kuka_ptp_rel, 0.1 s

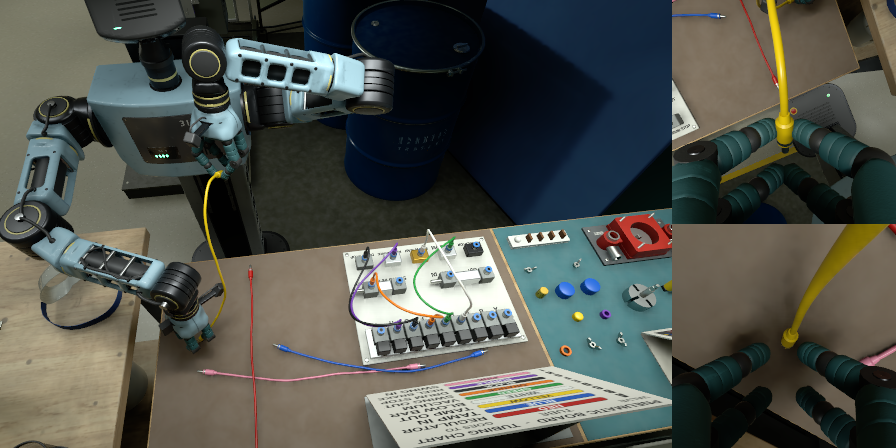R joints 84 8 -89 73 79 -95 28, 507 -10 918, 3 -13 -99, 80 60 -5, 18, tips 18 -17 131, 19 17 131, -19 17 131, -19 -17 131. L joints 132 46 -77 122 -49 103 -30, 290 118 1209, 14 -7 -99, -43 -90 0, 6, tips 19 12 130, 19 -11 131, -19 -6 130, -19 5 130. Torso joints 684. Base. Camera 853 233 1786, -56 11 -82, 16 99 3

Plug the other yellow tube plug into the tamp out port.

R: PTP_REL {A1 -0.53, A2 -0.11, A3 -0.19, A4 -0.47, A5 -0.31, A6 0.40, A7 -0.37}
R: GRIP(18.1)
L: GRIP(0.3)
